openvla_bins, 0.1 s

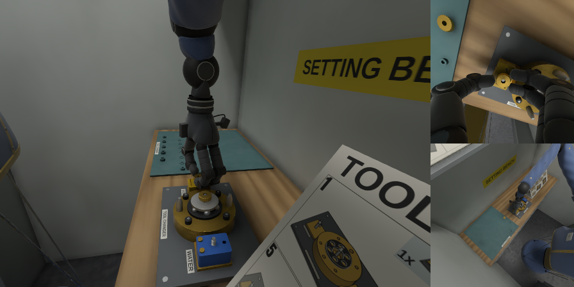R -42 91 506, -5 93 36, 53 33 -78, 26, tips 0 -25 159, 15 23 160, -15 23 160. Camera 328, 5 -93 -37

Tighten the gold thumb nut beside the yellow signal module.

128 128 128 130 94 115 43 128 128 128 128 128 128 128 128 128
